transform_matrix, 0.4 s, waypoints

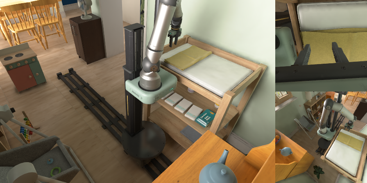R -93 374 1032, 0 0 -100, -5 100 0, 52. Base. Camera 740 -731 1689, -57 50 -65, 66 75 1
matrix: -0.999 -0.052 -0.004 -0.093 -0.052 0.999 0.004 0.374 0.004 0.004 -1.000 1.032; gripper: 0.052
base: 0.000 0.000 0.000

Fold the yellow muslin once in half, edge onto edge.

matrix: -0.993 -0.119 -0.006 -0.097 -0.119 0.993 0.002 0.445 0.006 0.003 -1.000 1.096; gripper: 0.064
